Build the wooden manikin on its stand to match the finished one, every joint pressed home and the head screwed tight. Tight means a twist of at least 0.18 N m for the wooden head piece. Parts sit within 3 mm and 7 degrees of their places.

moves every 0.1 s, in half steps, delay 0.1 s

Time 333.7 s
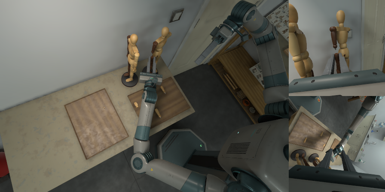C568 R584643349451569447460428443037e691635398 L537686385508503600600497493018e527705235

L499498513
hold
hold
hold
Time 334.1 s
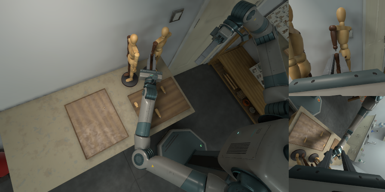C568 R584642349451569447460428443037e691635398 L537686389507504600600498493018e528704239

hold
L502494496
L502490496
L500488496502500501500
L499486497
L499488497
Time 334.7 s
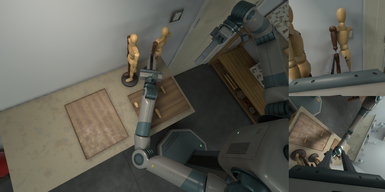C568 R584642349451569447460428443037e691635398 L537685389507503600600498493018e528704239

L499488497
L502488496
L502488496
L502488496
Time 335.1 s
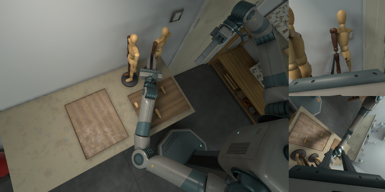C568 R584642349451569447460428443037e691635398 L537684389507503600600498493018e527703239

L502488496
L502488496
L502488496
L502488496
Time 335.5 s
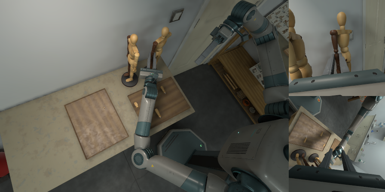C568 R584642349451569447460428443037e691635398 L537682389507503600600498493018e527702239

L502488496
L502488496
L502488496
hold
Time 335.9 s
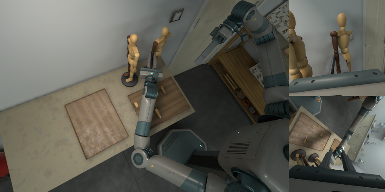C568 R584643349451569447460428443037e691635398 L537681389507504600600498493018e527702239

L502490496
hold
L502492496
hold
L502494496
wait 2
L502494496503500499509
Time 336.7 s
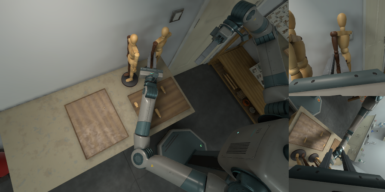C568 R584642349451569447460428443037e691635398 L537681389507504600600498493018e527702239

hold
L502498496502500501509
hold
L502502496500500500500
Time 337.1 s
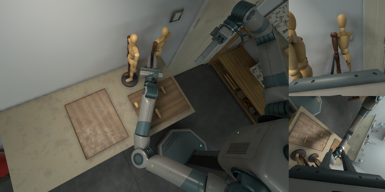C568 R584642349451569447460428443037e691635398 L537680389507503600600498493019e527702240

hold
L502504496
hold
L502504496
hold
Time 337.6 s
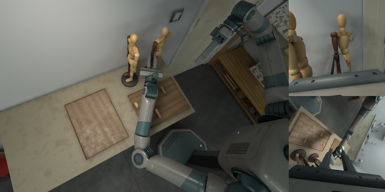C568 R584642349451569447460428443037e691635398 L537681389507502600600498493019e527702239

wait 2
R498504495496506494504 L501502494500500500514
R495510491492514488500 L500502489
R490522487489528476500 L500500474
R488530482484540467500e486476496 L495496455
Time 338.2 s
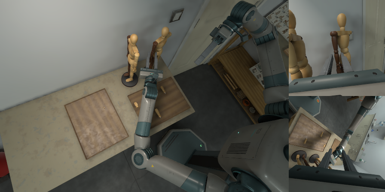C568 R584643349451570447456428446041e690635398 L537682388507502600600498493033e527703239

R485538479480550459500 L491496429497502501500
R484542476479554456500 L486498405495502502500
R484546476480558455500 L481504386491506505500
R484548476480560455500 L476514377486508507500e438440380
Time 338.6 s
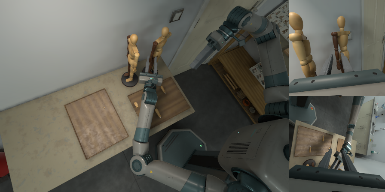C568 R581649346454575452430436468041e688631398 L536681379508504600600498492033e525704230

R483546473479562456500 L472524373481510509500e429410370
R484548471481562457500 L467530373478512510500e431386371
R484550471483564458500 L465536372476514511500e440374375
R484552471485564459500 L464536370474514511500
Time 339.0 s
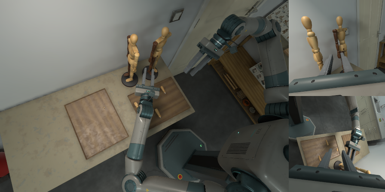C568 R578658342459581458410456503041e683626396 L532685358512513598599502488033e515693209

R481552472484566461500 L463536367474514511500
R484554471485568463500 L464534365474516511500
R482558471487568464500e448472484 L468532365474516511500
R482560471488570467500e445468481 L472528366474516511500
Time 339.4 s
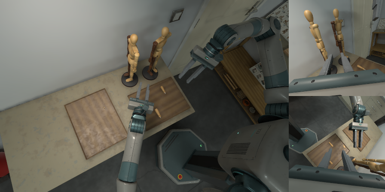C568 R575667337465587465411480541041e676621394 L525691336518529594598506480033e509674188

R482564471488570467500 L474528367476516511500
R484564471490570467500 L474528367476518511500
R484568471492570468500 L474532372476518510500
R483568473493572471500 L474530382479516508500
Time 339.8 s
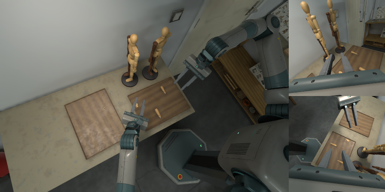C568 R572678332470592473433500574041e667617391 L521697314523543587595508471033e512668170

R481572474494574473500 L479524406482514507500
R482574477496574474500 L483516432487510505500
R482576475496574474500e423488465 L492508462
R484578476497574477500
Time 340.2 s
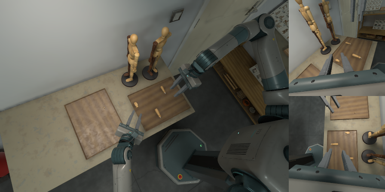C568 R568690327477595481470512595041e655614386 L517701297528553580592509462033e516665159

R484580476499574478500 L501500494
R482582477500576478500
R480586476502576481500
R481588474503576482500
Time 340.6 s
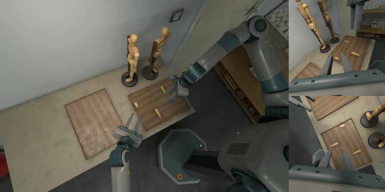C568 R565704323484598488515514598041e642613380 L516702295529554579592508461033e516664158

R482590475504576484500
R485592474506576485500e414526446
R486596477507576488500e416532442
R487598479507574488500
